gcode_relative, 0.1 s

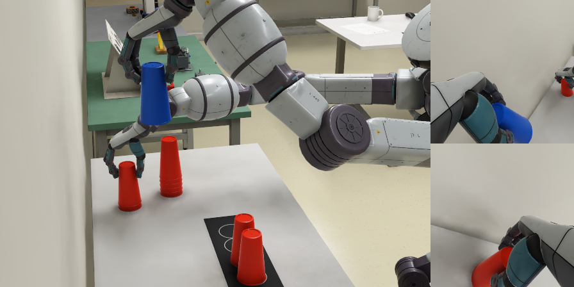R 1081 -71 126, 1 0 -100, 100 -4 1, 51, tips 22 20 154, 30 90 155, 6 92 155. L 908 301 558, 0 0 -100, -99 14 0, 51, tips 21 -20 153, 30 -91 154, 6 -91 154. Base. Camera 657 1653 964, 7 -92 -39, -100 -7 -2

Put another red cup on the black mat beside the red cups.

T1 G91 G1 X-0.1 Y0.0 Z8.3 A0.0 B0.0 C0.0 S36.5
T1 M100 (thumb) 0.0 1.1 0.0
T2 G91 G1 X0.0 Y0.0 Z0.0 A0.0 B0.0 C0.0 S35.9
